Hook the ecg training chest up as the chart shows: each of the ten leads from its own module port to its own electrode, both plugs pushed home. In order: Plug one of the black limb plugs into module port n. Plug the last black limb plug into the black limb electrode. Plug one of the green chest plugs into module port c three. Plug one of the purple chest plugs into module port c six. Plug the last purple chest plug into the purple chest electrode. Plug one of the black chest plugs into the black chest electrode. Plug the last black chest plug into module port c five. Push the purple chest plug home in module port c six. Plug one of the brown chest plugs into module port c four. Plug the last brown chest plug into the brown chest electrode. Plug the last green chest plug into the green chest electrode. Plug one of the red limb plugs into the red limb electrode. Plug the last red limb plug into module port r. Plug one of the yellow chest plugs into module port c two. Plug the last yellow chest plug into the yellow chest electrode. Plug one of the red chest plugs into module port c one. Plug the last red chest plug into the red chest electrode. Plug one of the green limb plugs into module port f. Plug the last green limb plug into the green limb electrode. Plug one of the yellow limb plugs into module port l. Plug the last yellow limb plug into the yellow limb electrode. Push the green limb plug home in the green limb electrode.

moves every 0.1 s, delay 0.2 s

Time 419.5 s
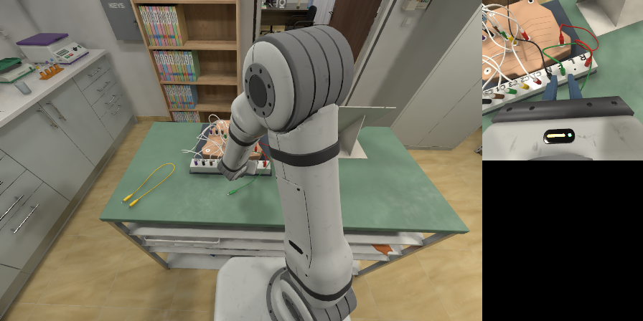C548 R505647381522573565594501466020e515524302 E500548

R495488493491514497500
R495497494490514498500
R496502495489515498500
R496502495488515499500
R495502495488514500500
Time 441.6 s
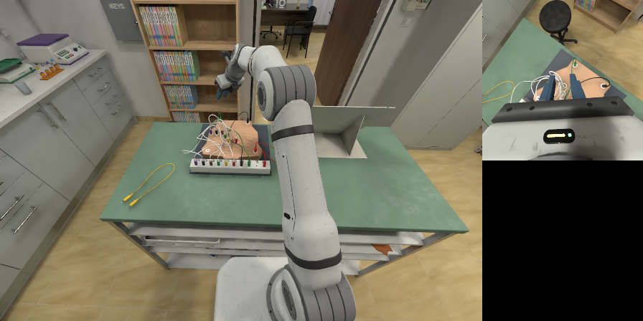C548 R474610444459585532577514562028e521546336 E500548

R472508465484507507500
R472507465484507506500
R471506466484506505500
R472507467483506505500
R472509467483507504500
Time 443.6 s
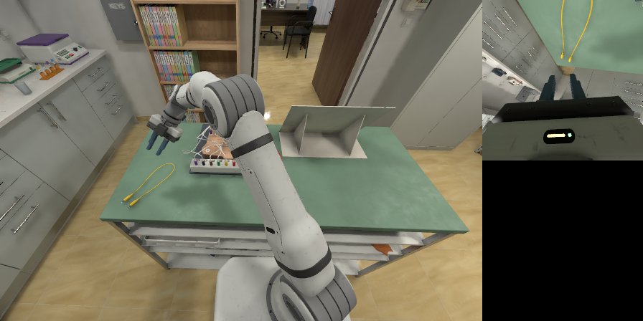C548 R413627375444571457583543464028e496548327 E500548

R470507467484504493500
R471507467484504493500
R473509468484504493500
R475517471485504492500
R477527473487503493500
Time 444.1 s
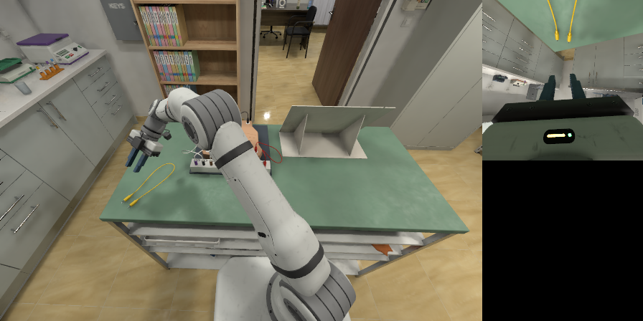C548 R397632358448562441582519447028e485556326 E500548

R485538482492502495500
R494545491496501498500
R498544497
R499538500
R499528500
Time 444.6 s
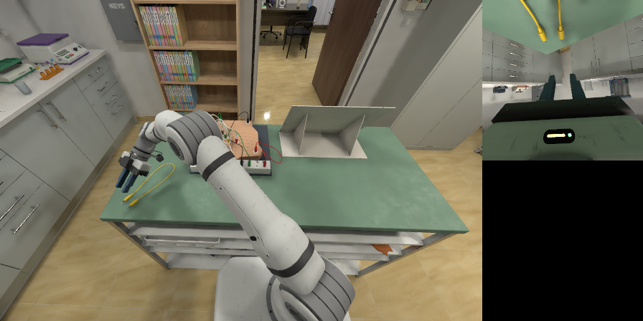C548 R388649347451555432581500441028e475568327 E500548

R500519500
R500510500
R500504500
R500501500
hold
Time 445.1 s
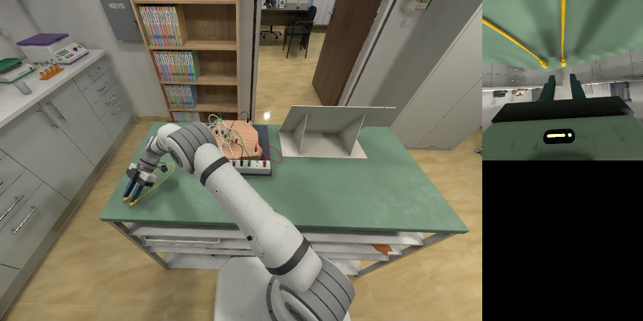C548 R387663346451555432581500441028e472576330 E500548

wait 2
R501501500
R502504500
R502507500
R502508500500499499500
R502509499
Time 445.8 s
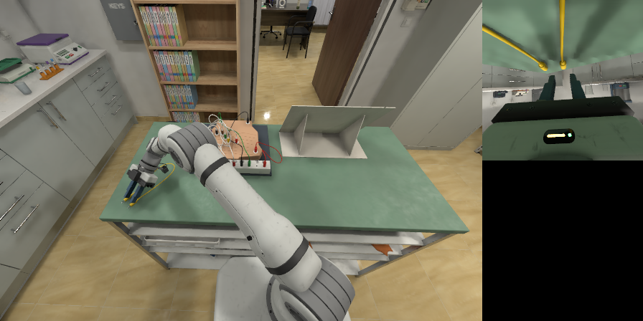C548 R388665346451555432581500441028e472577330 E500548

R502510499
R502509500
R501507501
R500505500
R500503499
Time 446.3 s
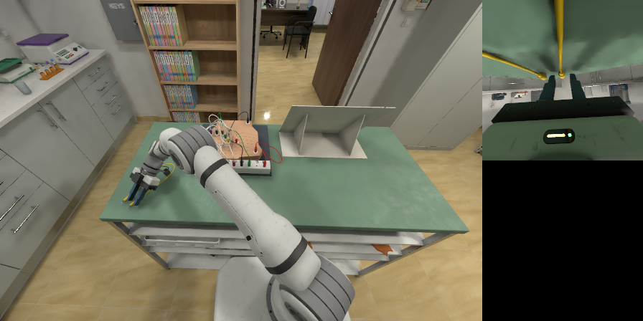C548 R389669346452555432581499442028e471580331 E500548

hold
R500500500
hold
hold
R501500500500500500472
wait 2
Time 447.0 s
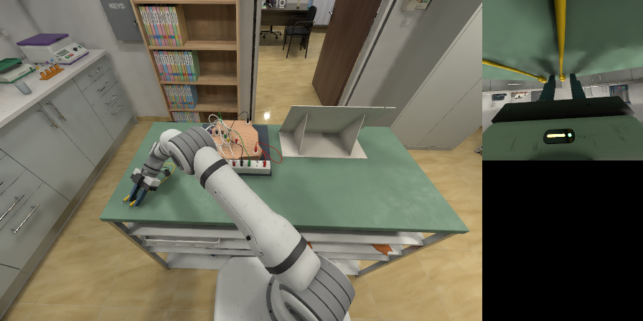C548 R389671346452555432581499442028e471581331 E500548

hold
hold
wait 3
R505491501
R511481503
R522471505502500499500
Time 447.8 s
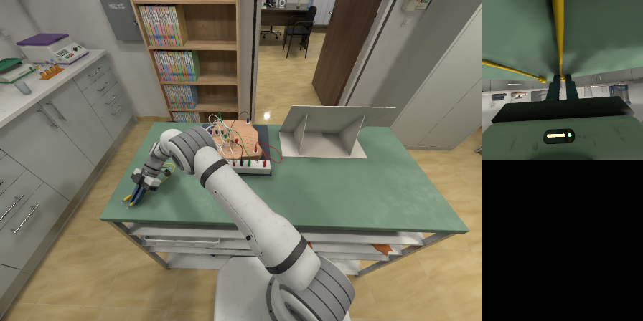C548 R389671346452555432581499442011e471581331 E500548

R532467505504499497500
R540468504507499495500
R545474501510498492500
R547479500512498491500
R548482499513498490500
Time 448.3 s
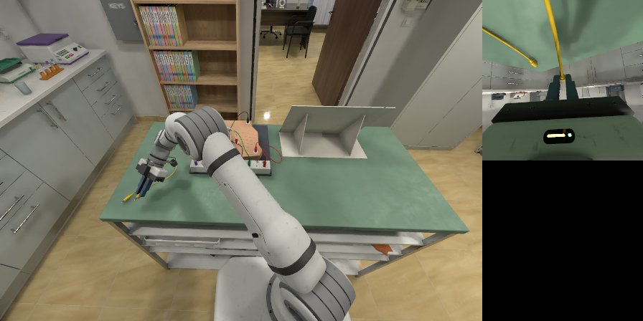C548 R402657348454561435581500442011e480563329 E500548

R547483498514497490500
R546482497514497490500
R546480497514497491500
R548479498514497491500
R549480499515498491500
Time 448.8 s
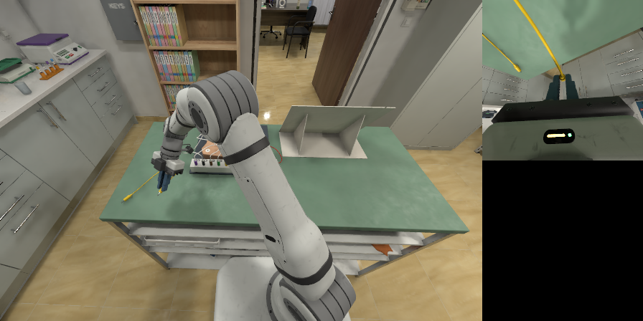C548 R427647348468581451583500445011e494541317 E500548

R549482499515498491500
R548482500514497491500
R548482502514497491500
R547482502515497492500
R547481500515496492500
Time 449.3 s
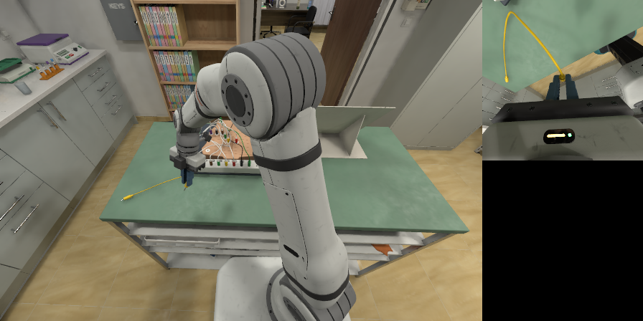C548 R450638347481594471585501448011e510525300 E500548

R547480499515496492500
R546479499514496492500
R546479499514496492500
R547480499514496493500
R548481499514495493500
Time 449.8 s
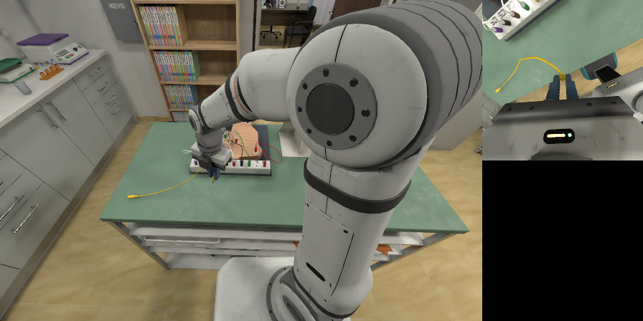C548 R478626347497600499589502455011e526516281 E500548

R548481500514495493500
R544487509515497492500
R538495520515499491500
R526507534514500491500
R515516543513501493500
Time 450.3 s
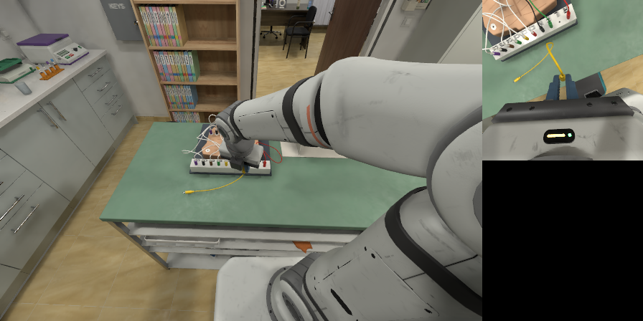C548 R500617347507597523593502462011e540514260 E500548

R510521547511501495500
R510522548510500496500
R510522547508499498500
R508525545507498499500
R505531538505497500500
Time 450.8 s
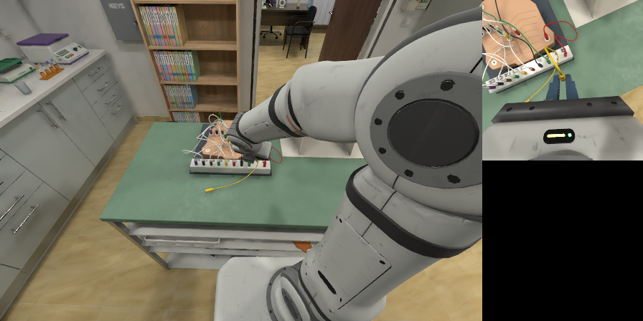C548 R512624367519588543592499462011e533515275 E500548

R502537528
R501539516502499500500
R501537507
R501528501
R501518499
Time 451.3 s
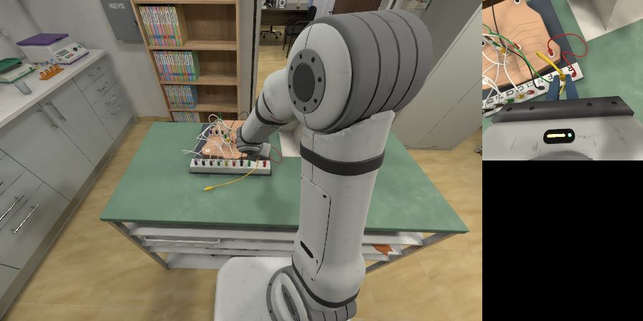C548 R516642386519584552594501465011e526521298 E500548

R500509499
R499504500
hold
R500500500
hold
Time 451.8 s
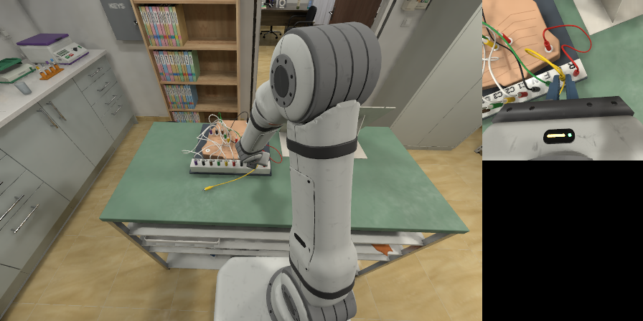C548 R516651387519583552594501465011e523524306 E500548

hold
R500502501
R500504502
R500505502
R500505501
R500504499
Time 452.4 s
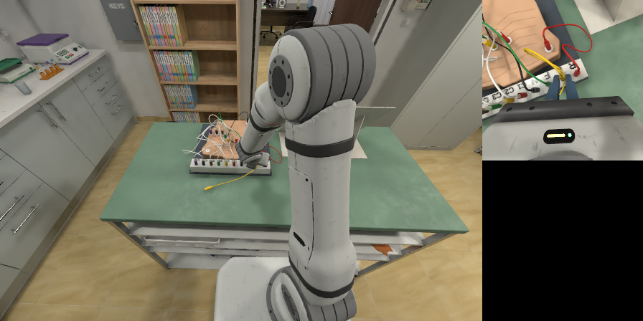C548 R516652387519583552594501465011e523525307 E500548

R500503499
hold
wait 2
R500500500
R501501500
R502501499
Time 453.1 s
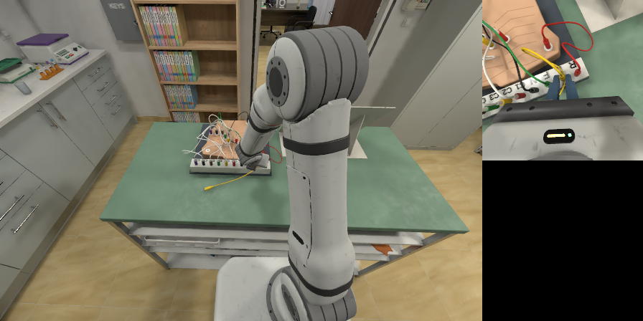C548 R516654387519583552594501465011e522526308 E500548

R503500498
R504500498
R505501498
R504501498499500500500
R502501499
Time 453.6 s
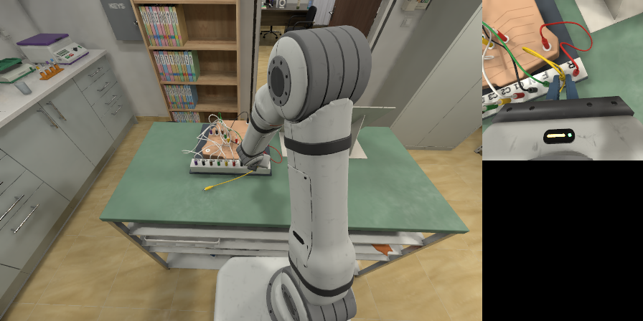C548 R516654387518583553594501465011e523525308 E500548

R500501500
R498501501
R496500503
R495500503
R497500502
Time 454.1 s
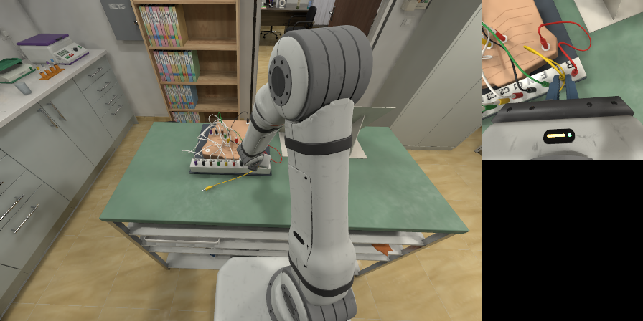C548 R517654387518583552594501465011e523525308 E500548

hold
hold
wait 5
R500501500
hold
R500503500
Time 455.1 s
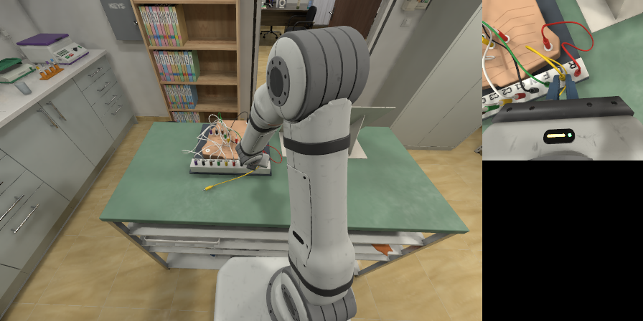C548 R516654387518584552594501465011e522526308 E500548

R500504500
hold
R500502500
R500502500
hold
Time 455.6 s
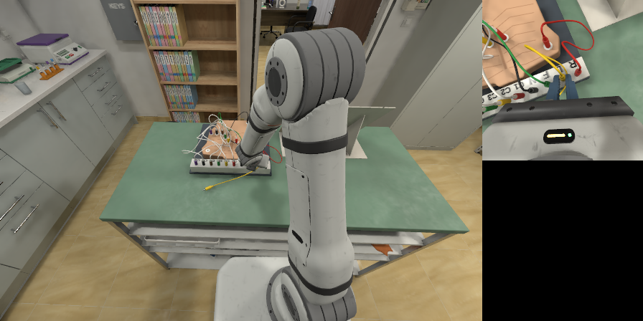C548 R516655387518584552594501465011e522526309 E500548

hold
hold
R501503500
R501505501
R501506501
R501507501
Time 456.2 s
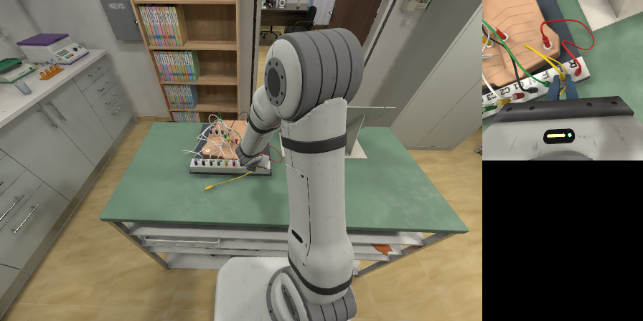C548 R516656387518583552594501466011e522526310 E500548

R501509501
R501510501
R501509501
R500511501
hold
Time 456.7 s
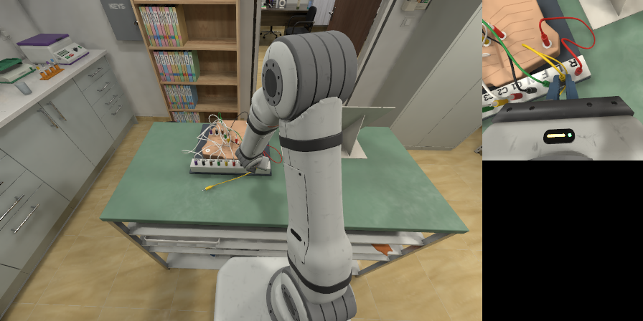C548 R516657388518583553594501466011e521527312 E500548

hold
hold
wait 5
R500508501
R501504501
R501501501
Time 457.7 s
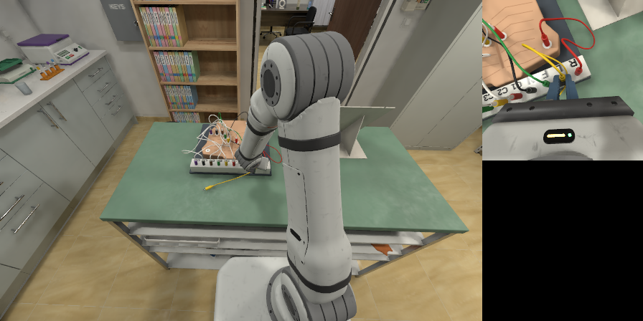C548 R515657388519582554594501465011e521528313 E500548

R500498501
hold
hold
R500498500
hold
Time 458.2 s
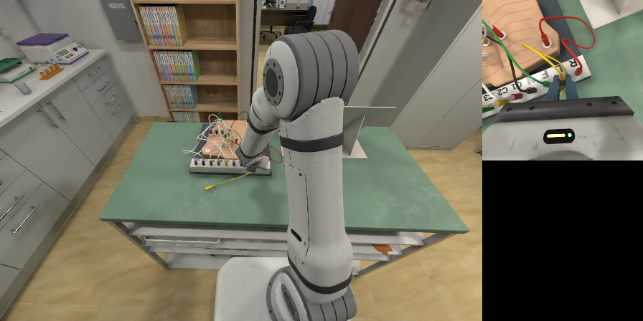C548 R516657387518584551594501465011e521527311 E500548

hold
R500498500501500500514
R500498500501500500509
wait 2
R500498498
R498493495
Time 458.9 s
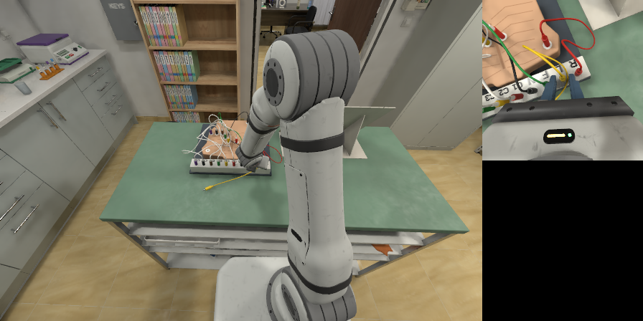C548 R516657387518583552594501465021e522527311 E500548

R497488491
R495484489
R495485490
R497488492
R498493495
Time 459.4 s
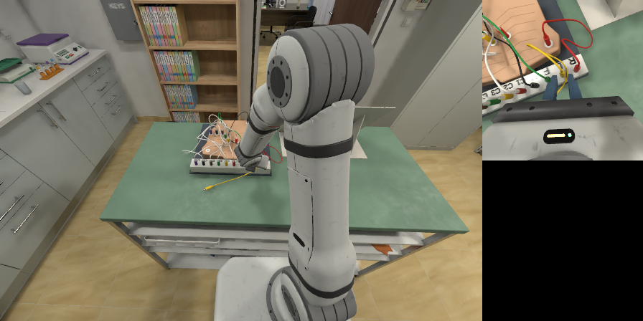C548 R514652384518583552594501466020e522524305 E500548

R498497498
R499499500
R500499500
hold
hold
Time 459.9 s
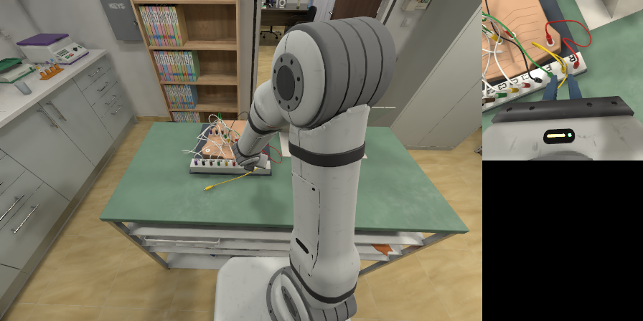C548 R513649382518583552594501466020e523522301 E500548

hold
R500490499500500500518
R499480497499501500500
R493477494497505501500
R487480493494510502500
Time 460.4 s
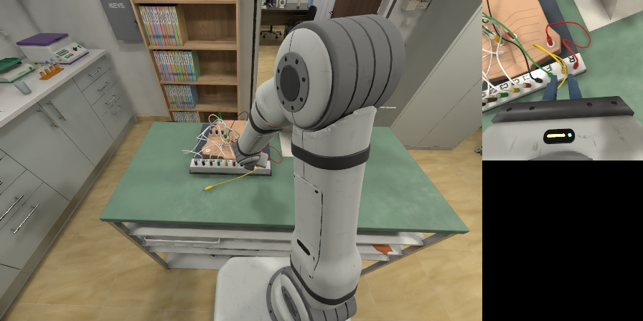C548 R513646381518583552594501465020e524521299 E500548

R484488493491512503500
R484496494489513503500
R485502495488514504500
R484503496488514505500
R485502495489513505500
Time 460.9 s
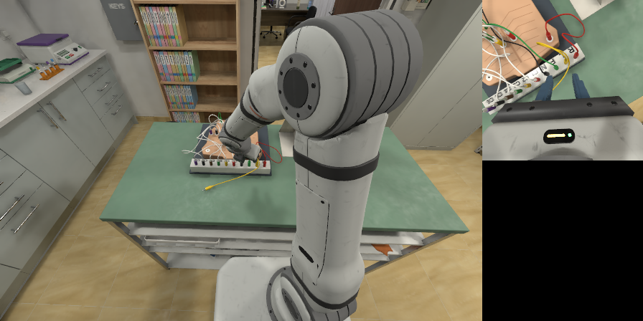C548 R506639379523591536585499448038e523520294 E500548

R485502495489512506500
R485502495488512507500
R485502496488512508500
R485502495489511508500
R485501495489511508500
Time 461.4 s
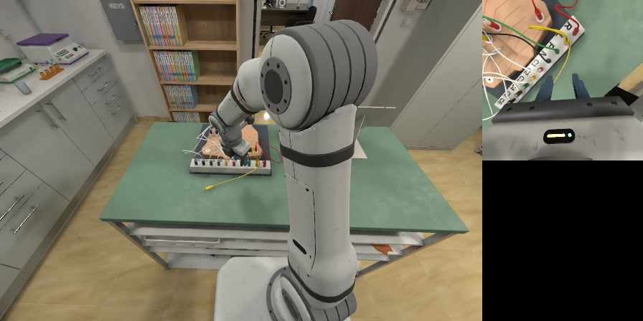C548 R498640376518598510571494430038e520523301 E500548

R485502495489511509500
R485503495490510510500
R486502495491510511500
R485501496491510512500
R485502496491510512500
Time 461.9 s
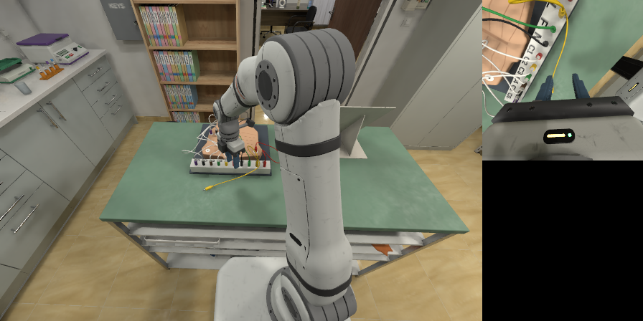C548 R491641374503599490558490419038e519526308 E500548

R486503496492510513500
R485503495493510513500
R485502495493510513500
R485503495494510514500
R486503495495510514500
